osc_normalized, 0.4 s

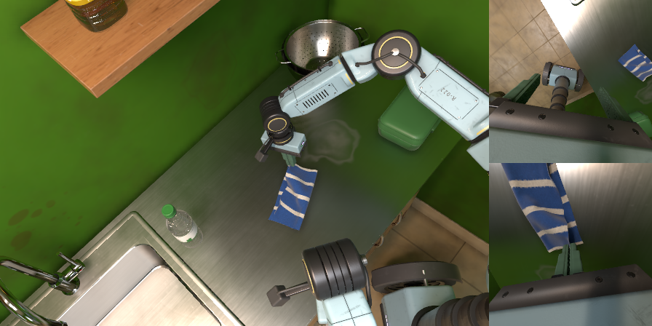R 469 -423 966, -14 9 -99, 87 -46 -17, 2. L 422 -8 1187, 0 0 -100, 0 -100 0, 110. Camera 461 116 1910, 13 -50 -86, -99 1 -16

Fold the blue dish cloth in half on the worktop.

[0.026, -0.047, -0.166, 0.038, 0.084, -0.002, 1.00, 0.000, 0.000, 0.000, 0.000, 0.000, 0.000, -1.00]
